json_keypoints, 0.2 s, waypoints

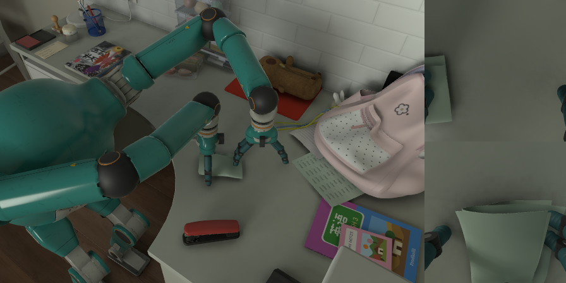R 364 272 19, 4 -2 -100, -57 82 -4, 96, tips 0 -56 146, 12 58 147, -12 57 147. L 483 374 32, 5 3 -100, 86 51 6, 126, tips 0 75 145, 12 -74 147, -12 -74 147. Camera 754 -259 829, -40 56 -73, 82 57 -1
{"right": {"points": [359.8, 274.6, 138.8, 397.2, 224.3, 21.1, 331.2, 320.0, 16.7], "thumb": [0.0, -55.8, 146.0], "index": [11.5, 58.2, 146.7], "middle": [-11.5, 57.0, 146.9]}, "left": {"points": [476.8, 370.3, 151.3, 545.3, 411.5, 35.8, 419.9, 337.0, 27.2], "thumb": [0.0, 75.4, 145.4], "index": [11.5, -73.7, 146.5], "middle": [-11.5, -73.8, 146.7]}}

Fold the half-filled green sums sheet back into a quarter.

{"right": {"points": [356.9, 278.6, 134.7, 393.5, 229.6, 18.0, 331.7, 319.3, 11.9], "thumb": [0.0, -50.8, 147.0], "index": [11.5, 51.2, 147.7], "middle": [-11.5, 50.0, 147.9]}, "left": {"points": [477.1, 370.8, 151.0, 545.5, 411.8, 35.4, 420.4, 337.5, 26.9], "thumb": [0.0, 75.3, 145.4], "index": [11.5, -74.3, 146.6]}}
